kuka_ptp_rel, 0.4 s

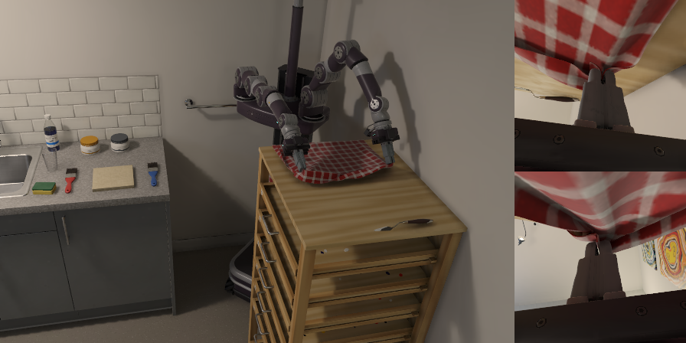R joints -49 84 -12 24 -11 17 11, 593 409 437, 64 66 -40, -72 70 0, 2. L joints 62 27 2 100 24 14 -31, 343 664 440, 38 49 -78, -79 61 0, 3. Torso joints 982. Camera 1979 1026 1334, -74 -43 -52, -53 85 5

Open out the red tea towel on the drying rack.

R: PTP_REL {A1 0.04, A2 0.02, A3 -0.07, A4 -0.15, A5 0.16, A6 0.34, A7 -0.18}
R: GRIP(36.3)
L: PTP_REL {A1 0.03, A2 0.05, A3 -0.10, A4 -0.05, A5 -0.41, A6 0.22, A7 0.38}
L: GRIP(36.4)
